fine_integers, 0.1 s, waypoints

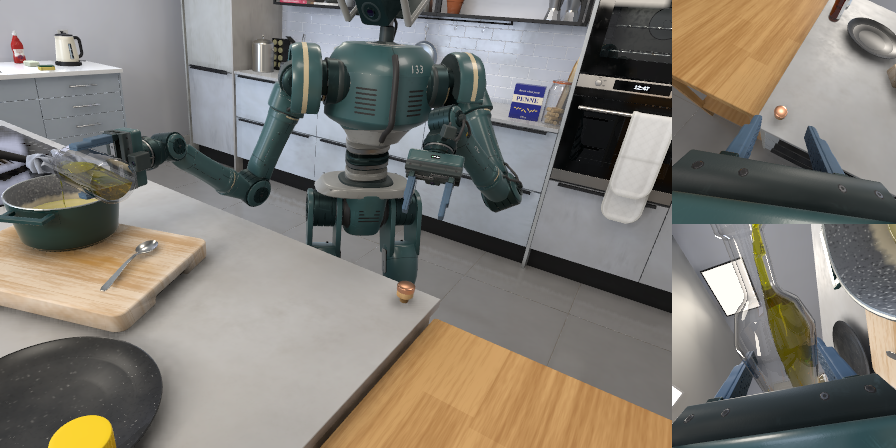R 420 -637 1132, 83 -55 1, 4 3 -100, 78. L 466 -10 1076, 61 -35 -71, -50 -87 0, 60. Camera 1246 -343 1416, -89 18 -42, 17 98 7
42000,-63680,113185,-8248,16196,-16051,7760,46633,-953,107571,26490,-7024,10860,6015

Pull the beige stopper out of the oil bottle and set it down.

42070,-63625,113281,-8267,16162,-16093,6760,46629,-878,107564,26489,-7042,10806,6015
